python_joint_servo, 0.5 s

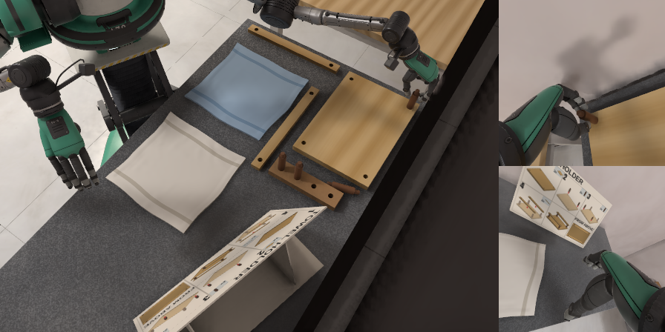R joints 70 62 -44 131 61 -95 56, 456 -198 213, 0 0 -100, 100 0 0, 96, tips 15 -12 123, 21 106 124, 4 106 125, -13 107 122, -28 104 102. L joints 49 47 7 54 23 -68 10, 566 675 78, 3 2 -100, -76 -65 -4, 22, tips 15 -28 124, 24 -65 125, 6 -65 125, -10 -43 56, -22 -42 51. Torso joints 229. Base. Camera 1093 -113 1077, -46 23 -86, 46 89 0
right.servo_j([1.226, 1.090, -0.767, 2.290, 1.068, -1.659, 0.978])
right.gripper.move(0.096)
right.move_thumb(0.015, -0.012, 0.123)
right.move_index(0.021, 0.106, 0.124)
right.move_middle(0.004, 0.106, 0.125)
right.move_ring(-0.013, 0.107, 0.122)
right.move_little(-0.028, 0.104, 0.102)
left.servo_j([0.864, 0.823, 0.122, 0.947, 0.409, -1.187, 0.166])
left.gripper.move(0.022)
left.move_thumb(0.015, -0.028, 0.124)
left.move_index(0.024, -0.065, 0.125)
left.move_middle(0.006, -0.065, 0.125)
left.move_ring(-0.010, -0.043, 0.056)
left.move_little(-0.022, -0.042, 0.051)
torso.move(0.229)
base.move(0.000, 0.000, 0.000)

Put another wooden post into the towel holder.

right.servo_j([1.225, 1.090, -0.768, 2.289, 1.067, -1.658, 0.978])
left.servo_j([0.802, 0.869, 0.136, 1.098, 0.432, -1.211, 0.221])
left.gripper.move(0.032)
left.move_thumb(0.015, -0.023, 0.124)
left.move_index(0.024, -0.071, 0.125)
left.move_middle(0.007, -0.071, 0.125)
left.move_ring(-0.010, -0.041, 0.064)
left.move_little(-0.021, -0.040, 0.058)
